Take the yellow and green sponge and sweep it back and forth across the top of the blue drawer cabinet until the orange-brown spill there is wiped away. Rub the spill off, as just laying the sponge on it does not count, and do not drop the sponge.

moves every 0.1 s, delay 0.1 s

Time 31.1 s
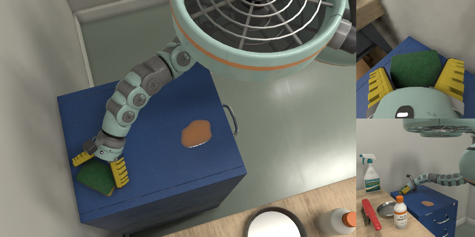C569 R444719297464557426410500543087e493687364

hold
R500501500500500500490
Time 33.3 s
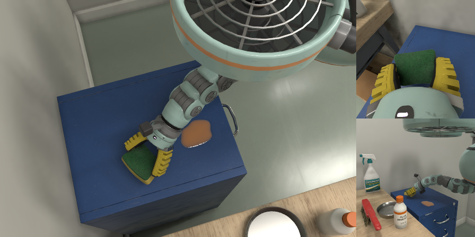C569 R478711308440557444431500573066e540685364

R546500512500515500500e536512516
R546502513500516500500e532509515
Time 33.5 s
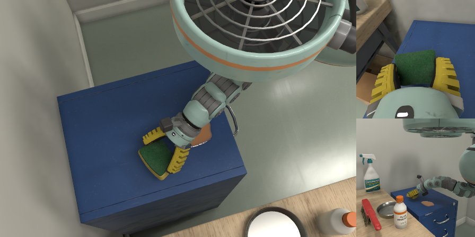C569 R488711311435558450439500579066e548688367

R548504513500516500500e530507513
R547506513500516500500
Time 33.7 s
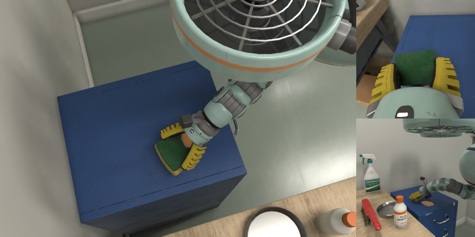C569 R498712314430557458448499586066e554690371

R543508512500517500500
R537510511500515500500
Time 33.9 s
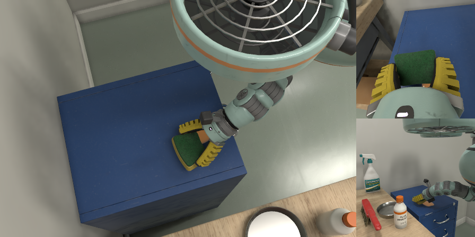C569 R507713317425557466459499591066e559691372

R529512509499509500500
R522513507500504500500
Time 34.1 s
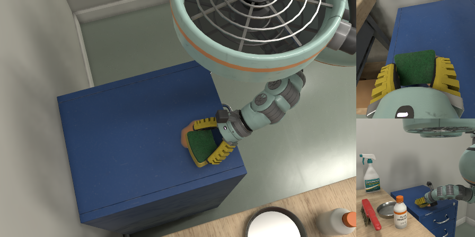C569 R514716319422556471465500594066e561693373

R513511505
R507509502
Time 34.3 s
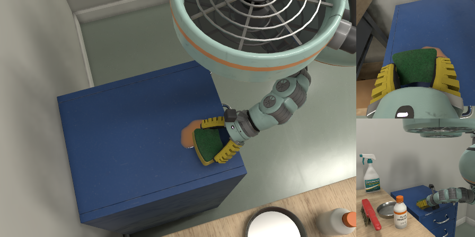C569 R517718320422556473467499594066e562693374

R504506501
hold
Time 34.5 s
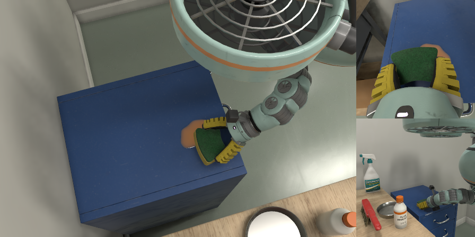C569 R517719320422556473467499594067e562694374

hold
hold
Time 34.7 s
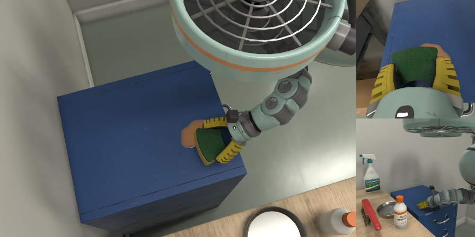C569 R517719320422556473467499594067e562694374

hold
hold
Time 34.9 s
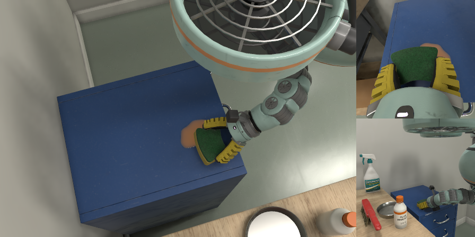C569 R517719320422556473467499594067e562694374

hold
R502502501500500499500
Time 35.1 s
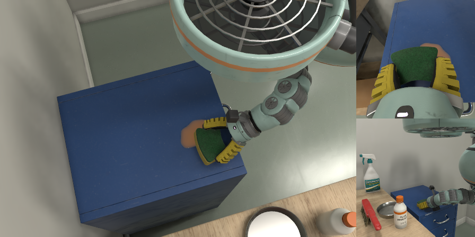C569 R517719320422556473467499594067e562694374

hold
hold
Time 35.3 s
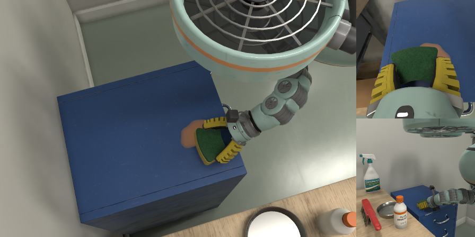C569 R517719320422556473467500594066e563694374

hold
hold
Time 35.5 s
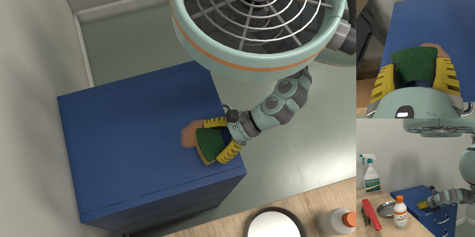C569 R517719320422556473467500594066e563694374

hold
hold
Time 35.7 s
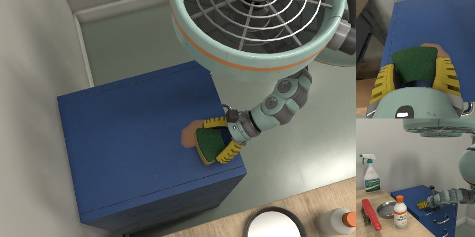C569 R517719320422556473467500594066e563694374

hold
hold
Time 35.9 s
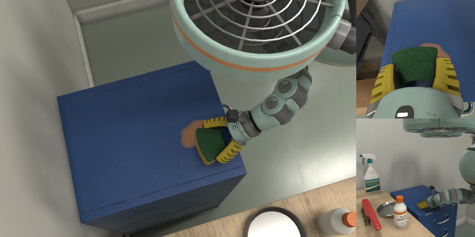C569 R517719320422556473467500594066e563694374

hold
R499502509
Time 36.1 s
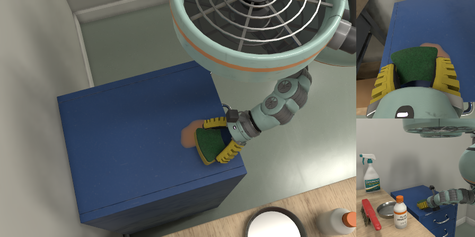C569 R517719320422556473467500594066e563694374

R495502522
R490503536
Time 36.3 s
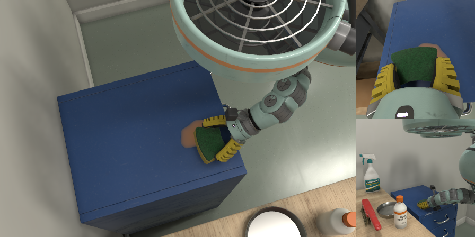C569 R516719324422557472467500594066e563694378

R486502546
R485501545
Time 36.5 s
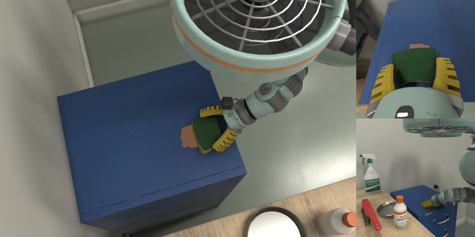C569 R513719333423557472466501594066e564693387

R487502538
R494501515
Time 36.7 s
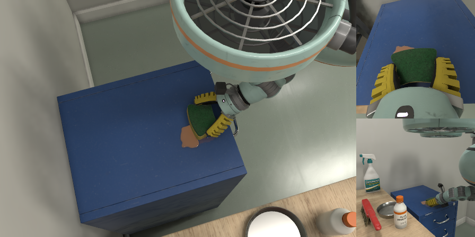C569 R510719341423557472466501594066e564693394

R501501488
R506501466
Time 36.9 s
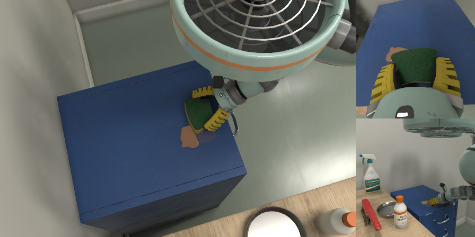C569 R510719339422556473467499594066e564693392

R509501453
R509500452
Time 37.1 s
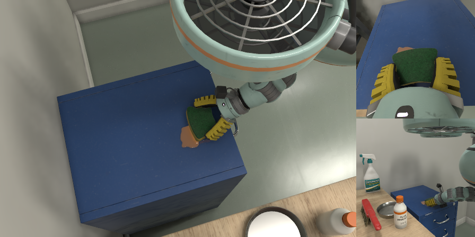C569 R512719330421556474468499595066e563694383

R507501461
R500501485
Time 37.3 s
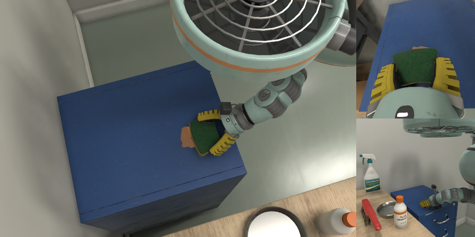C569 R514719321422556474468499595066e562693375

R491501511
R484502531
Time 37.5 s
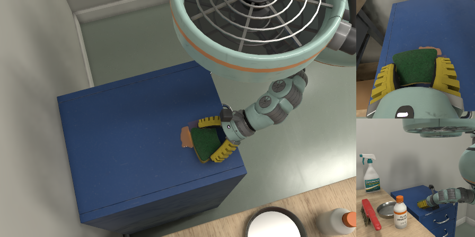C569 R513719322423557472467500594066e562693377

R478502544
R479501543
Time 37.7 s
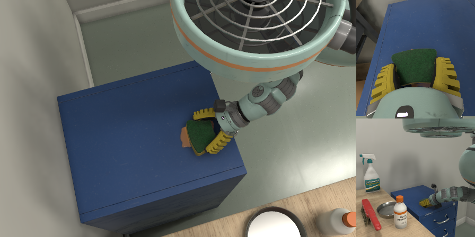C569 R508719331423557472466501594066e563692384

R482502537
R490502515
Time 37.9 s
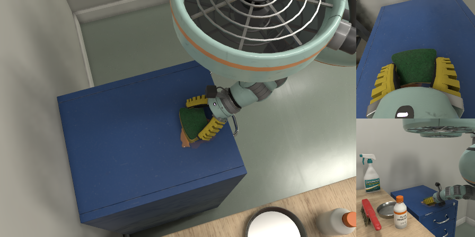C569 R504719339423557472466501594066e563691390

R499500488
R505500466
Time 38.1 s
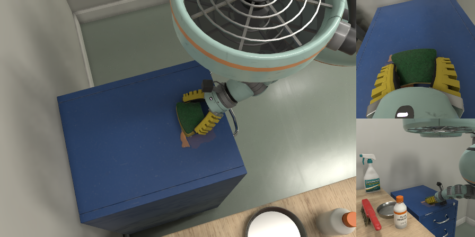C569 R504719337422557473467499594066e562691388

R508500452
R508501454
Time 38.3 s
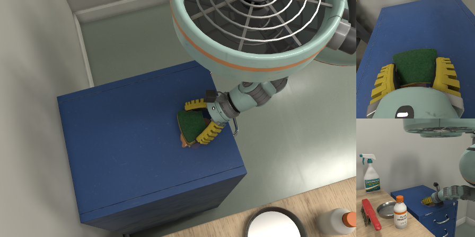C569 R506719327422556474468499595066e561692379

R506501463
R500501486
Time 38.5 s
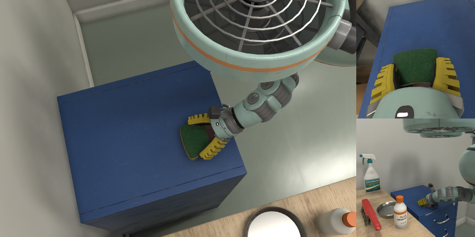C569 R507719319422556474468499595066e559692372

R492501510
R484501531
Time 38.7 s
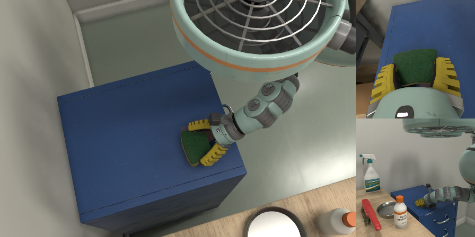C569 R506719320423557472467500594066e559692373

R478502544
R479502544
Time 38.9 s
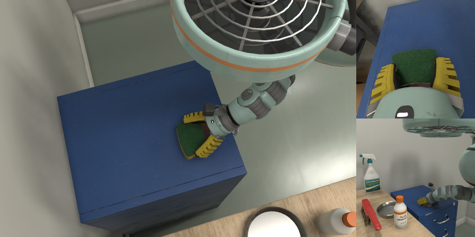C569 R502719328423558472466501594066e560691380

R482502537
R491501516
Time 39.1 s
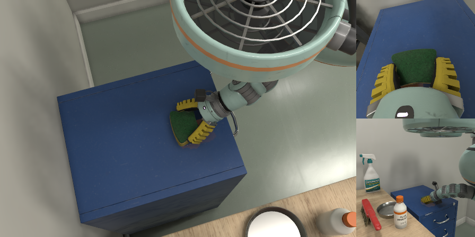C569 R498719336423557472466501594066e561689385

R502500491
R510501468
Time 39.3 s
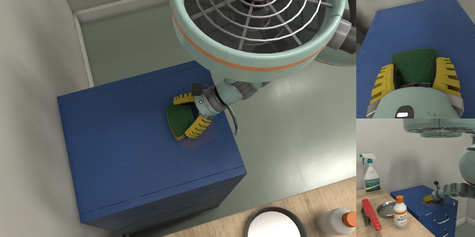C569 R498719335422557473467500594066e561690384

R514500455
R514501457
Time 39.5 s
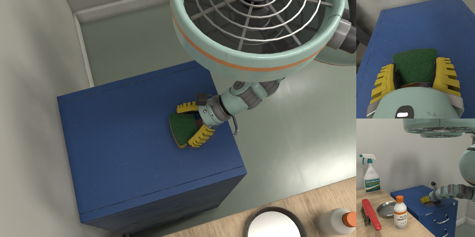C569 R501719326422556474467499595066e559691376

R511501465
R506501478
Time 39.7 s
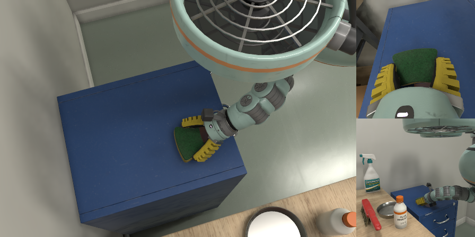C569 R504719318422556474467499595066e557691370

R503501491
hold
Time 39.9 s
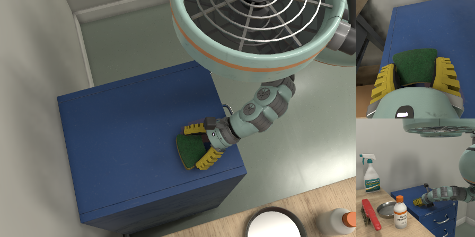C569 R504719315422557473467499594066e557691368

hold
R498495499
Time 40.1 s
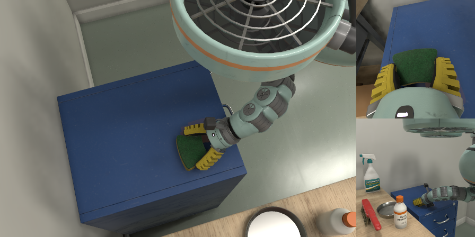C569 R504719315422557473467500594066e557691368

R493490498500499500500
R483486495500494500500
